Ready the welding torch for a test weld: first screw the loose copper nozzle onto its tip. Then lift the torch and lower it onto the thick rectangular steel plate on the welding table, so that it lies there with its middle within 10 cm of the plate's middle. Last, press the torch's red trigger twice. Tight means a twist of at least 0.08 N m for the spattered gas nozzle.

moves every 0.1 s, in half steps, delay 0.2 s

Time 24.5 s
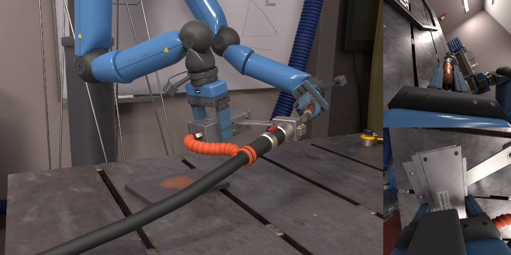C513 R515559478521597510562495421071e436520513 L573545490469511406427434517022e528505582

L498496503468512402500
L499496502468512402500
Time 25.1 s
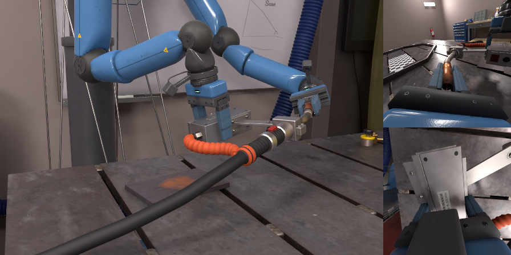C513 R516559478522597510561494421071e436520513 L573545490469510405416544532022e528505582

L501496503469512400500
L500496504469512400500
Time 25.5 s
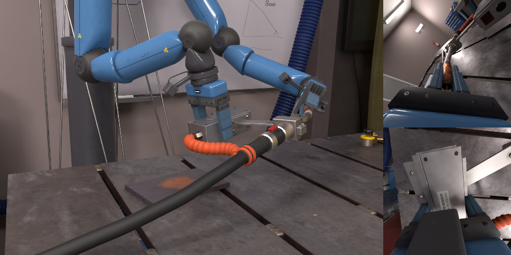C513 R516559478522597510561495421071e436520513 L573545489469510405473594519022e528505582

R498488499 L501496503469512400500
L501498503469512400500
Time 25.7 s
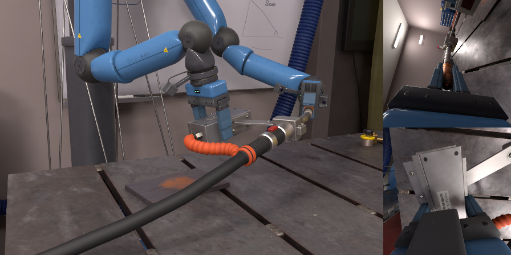C513 R516559478522597510561495421071e436520513 L573545490469510405510599507022e528506582

L501498503468512402500
L501496503469512400500
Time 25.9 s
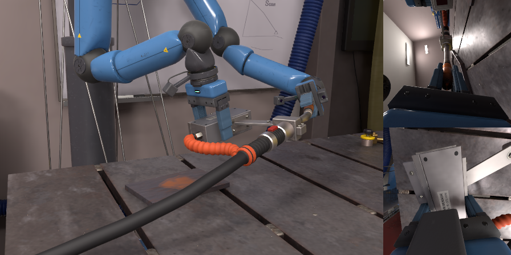C513 R516558478522597510561495421071e436519513 L573545490469510405546589494022e528506582

L501496503468512399500
L501498503467512401500
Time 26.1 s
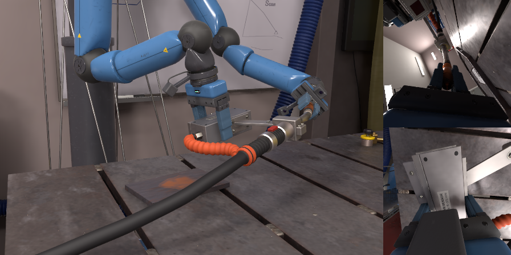C513 R516559478522597510561494421071e436519513 L573545490469510406574565483022e528505582

L499498502466512398500
L501498503466510398500
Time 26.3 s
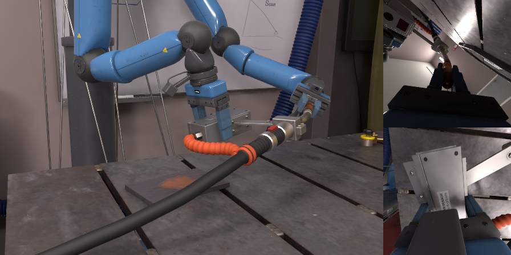C513 R516559478522597510562494422071e436519513 L573545490468510406591532473022e529505582

L498496503466512398500
L500496504467512401500
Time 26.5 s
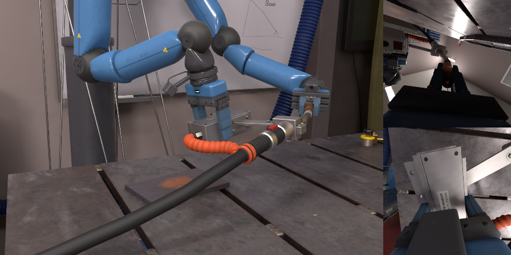C513 R516559478523597509561493421071e436519513 L573545489469511406594493468022e529505582

L500498504469512400500
L500496504475510422500
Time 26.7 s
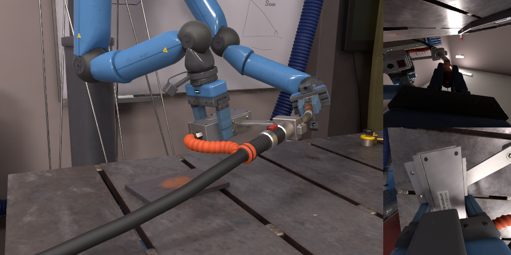C513 R516559478523597509561493421071e435519513 L573545489469510405584456468022e528505582

L501496503484508447500
L501496503492506473500
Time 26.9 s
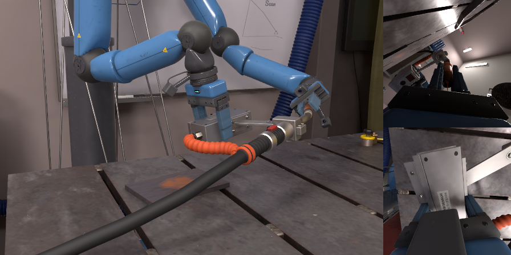C513 R516559478522597510561494421071e436519513 L573545490470510405560425472022e528506583

hold
hold
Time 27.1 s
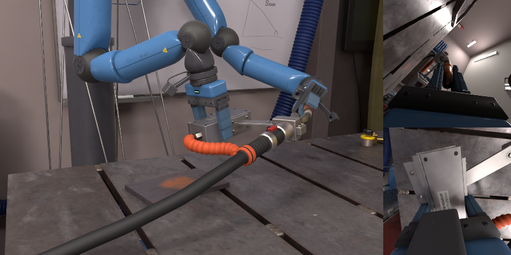C513 R516559478522597510561494421071e436519513 L573545490469510405543413477022e528506582

L498496503498502495534
L499496506499502490536
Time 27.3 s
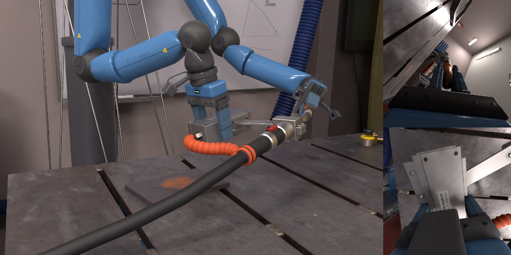C513 R516559478523597510561494421071e436519513 L573545490469510405539411477022e528505582

L505496519499502490500
L512494536498502495540
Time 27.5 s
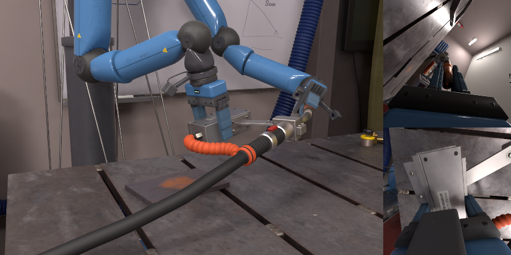C513 R516559478523597510561494421071e436519513 L573545490469510405538410478022e528505582

R494494499491498495500 L518492558
R482506499491502500500 L522490575500500500517
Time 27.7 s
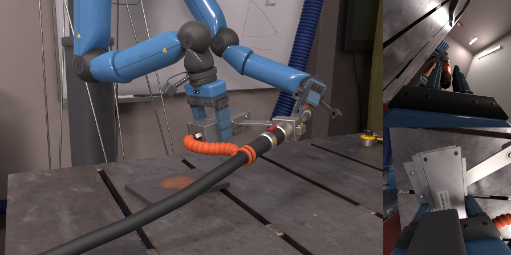C513 R515559478522597510562494422071e436519513 L574544491469511405535409478036e528506583

R467520502491504504500 L523490582
R454528499490508506500 L520490578
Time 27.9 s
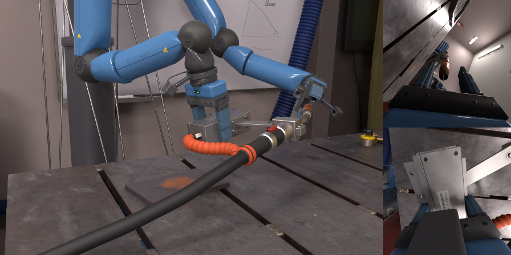C513 R515559478521597509562494422071e436519513 L576544497469511406535409478062e528507586

R438534500490512506500 L517490563
R427532500490516506500 L512492544
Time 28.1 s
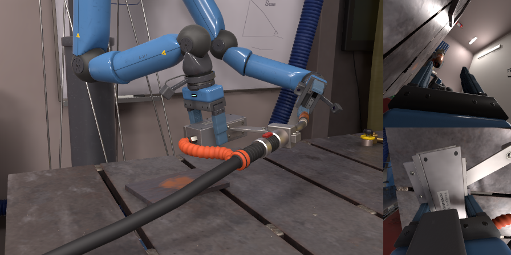C513 R512562478517598508561495421071e434519514 L578543506469511405535409478068e527508590

R426520502492516502500 L505496524
R436506500493514496500 L500496509500502500505
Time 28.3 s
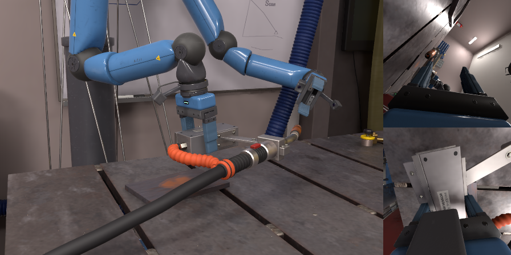C513 R505567478512599505558497419071e430518517 L581542513469511405535409478068e527508593

R454496499492510493500
R469492501494506494500
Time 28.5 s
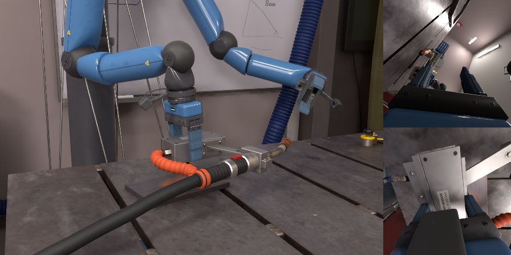C513 R497571478509600504553498415071e425517521 L582542516469511406535409478068e528508594

R486490501
L500500500
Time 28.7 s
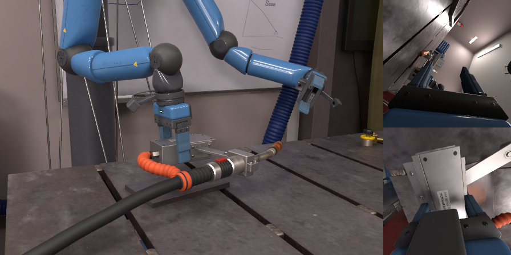C513 R491572478510599502550497413071e422515525 L581542516468511406534409478068e528508594

R502488501494502494500 L500500500500500500497
R500488500494504494500
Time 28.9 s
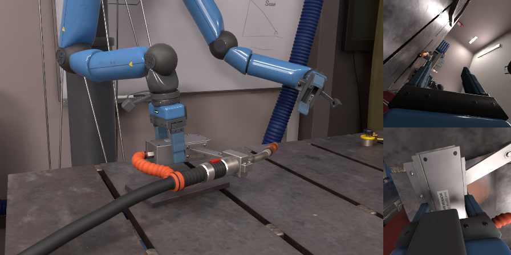C513 R489572478510600503549498413071e421515527 L581542516468511406535409478073e528508594

hold
hold
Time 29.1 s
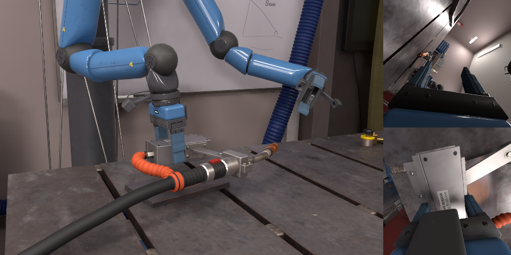C513 R489572478509600503549498413071e421515527 L582542516468511406535409478073e528508594

R502490501493502496500
hold
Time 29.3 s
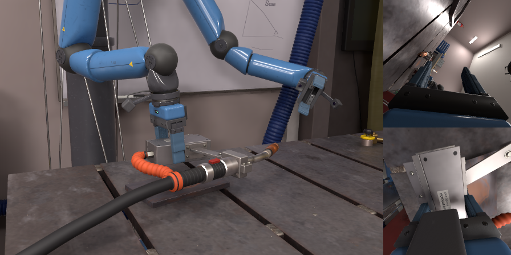C513 R489572478509600503548498412071e421515527 L582542515468511406535409478070e528508594

R501488498494502494500
hold
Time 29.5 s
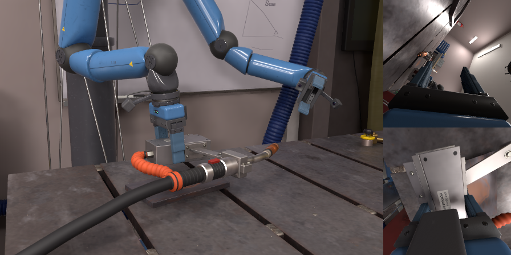C513 R489573478509600502548498412071e421515526 L582542516468511406535409478070e528508594

R500488500
hold
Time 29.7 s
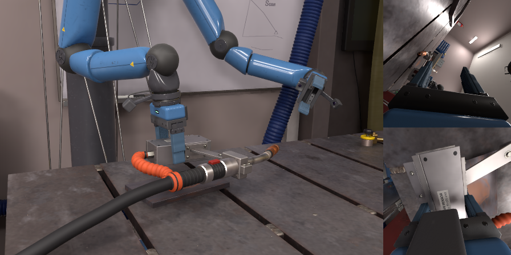C513 R489573478509600502548498412071e421515526 L582542515468511406535409478070e528508594

hold
R501496503494502494500
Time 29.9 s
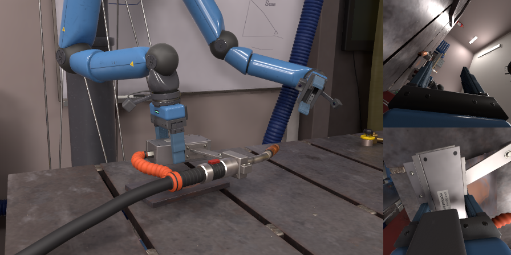C513 R489572478509600502547498412071e421515526 L582542515468511406535409478070e528508594

R501502503493504492500
R501510503493504492500
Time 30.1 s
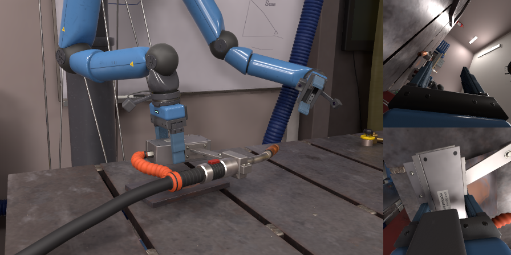C513 R489573478509600502547498412071e421515526 L582542516468511406535409478070e528508594

R499512502493504492500
R499510502
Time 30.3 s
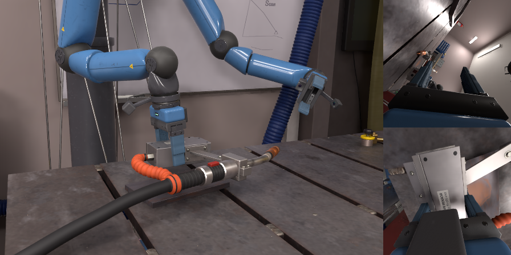C513 R489575479510600502547497412071e420515527 L582542515468511406535409478070e528508594

R500506500
R500504500
